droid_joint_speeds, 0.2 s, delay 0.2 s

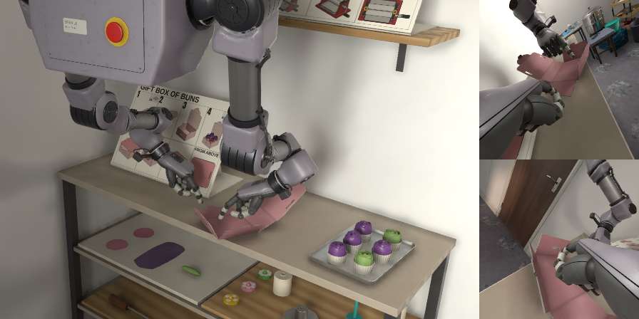R joints 16 -7 62 40 -87 -103, 414 -70 33, -3 17 -98, -17 97 17, 0, tips 33 78 94, 26 110 122, 5 40 64, -11 38 58, -27 36 55. L joints 22 2 54 47 -74 -94, 479 166 20, 2 -10 -99, -17 98 -10, 0, tips 33 -78 95, 26 -110 121, 5 -40 63, -11 -38 58, -27 -36 55. Torso joints 680. Base. Camera -873 -655 764, 84 40 -36, 44 -90 4

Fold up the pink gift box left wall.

[0.22, 0.03, -0.67, 0.07, 0.35, -0.29, 1.00, 0.000, 0.000, 0.000, 0.000, 0.000, 0.000, 0.000, 0.000, 0.000, 0.000, 0.000, 0.000, 0.000, 0.000, 0.000, 0.11, 0.00, -0.35, 0.06, 0.16, -0.19, 1.00, 0.000, 0.000, 0.000, 0.000, 0.000, 0.000, 0.000, 0.000, 0.000, 0.000, 0.000, 0.000, 0.000, 0.000, 0.000, 0.000, 0.000, 0.000, 0.00]
